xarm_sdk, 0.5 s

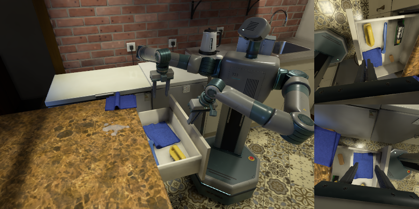R 357 -434 275, -10 -11 -99, -71 71 -1, 64. L 479 -194 240, -13 -39 -91, 72 -67 18, 7. Camera 1246 28 859, -73 -40 -55, -47 88 -1
right.set_servo_cartesian([356.9, -434.2, 274.9, -179.6, -8.2, -134.9])
right.set_gripper_position(428)
left.set_servo_cartesian([478.7, -194.1, 240.1, 169.0, 21.5, 43.2])
left.set_gripper_position(47)

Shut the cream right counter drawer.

right.set_servo_cartesian([355.0, -437.5, 286.3, -179.9, -7.9, -134.9])
left.set_servo_cartesian([443.6, -136.6, 208.3, 160.0, 5.8, 43.8])
left.set_gripper_position(0)
